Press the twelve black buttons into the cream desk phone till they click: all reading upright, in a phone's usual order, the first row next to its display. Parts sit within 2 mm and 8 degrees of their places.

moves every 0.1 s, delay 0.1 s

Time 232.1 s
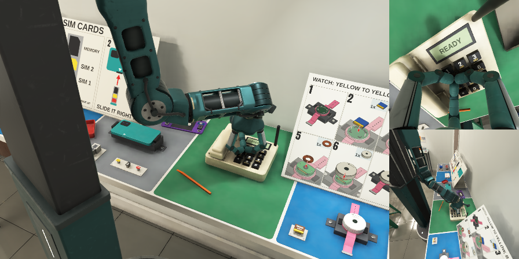C537 R534673451500600500506500400004t500490636i509505636m491505636e473604414

R500501500t500499501i500500501
hold
Rt500499501
Ri501501501m499501501
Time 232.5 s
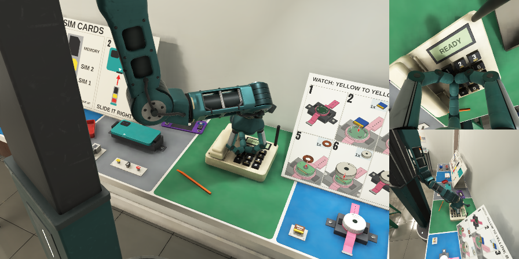C537 R534672451500600500506500400004t500489636i509505637m491505636e472604414

Rt500493501i506504500m493504501
Rt500487501i511507500m488507501
R499501500t500486501i512507500m487507501
Rt500488501i510506501m490506501
Ri503502501m493504501
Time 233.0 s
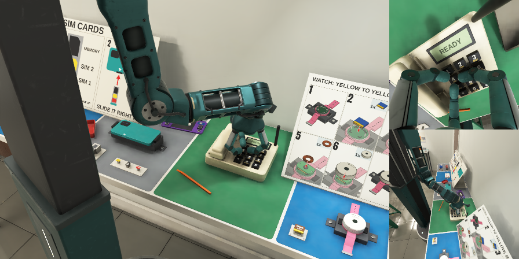C537 R534673451500600500506500400019t500482636i515509636m485509636e472604414

Ri499499500
R500500500t500499501i497498500m498501501
R500497500t500501501i497498500m500500501
R499488498t500503500m501499500
